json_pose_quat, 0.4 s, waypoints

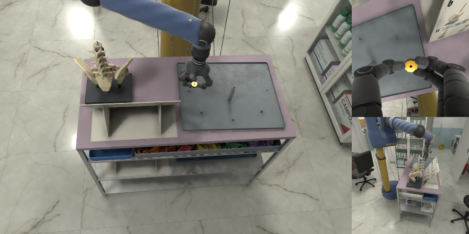R 499 -533 1031, 0 2 -100, -86 -51 -1, 18, tips 0 -22 158, 15 19 160, -15 18 160. Base. Camera 1012 -1222 2159, -34 38 -86, 67 74 6
{"arm": {"position": [0.499, -0.533, 1.031], "rotation": [0.008, -0.869, 0.494, 0.003], "gripper": 0.018, "thumb": [0.000, -0.022, 0.158], "index": [0.015, 0.019, 0.160], "middle": [-0.015, 0.018, 0.160]}, "base": [0.000, 0.000, 0.000]}

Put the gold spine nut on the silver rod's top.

{"arm": {"position": [0.404, -0.610, 1.121], "rotation": [0.014, -0.885, 0.465, 0.010], "gripper": 0.003, "thumb": [0.000, -0.015, 0.155], "index": [0.015, 0.013, 0.157], "middle": [-0.015, 0.012, 0.157]}}
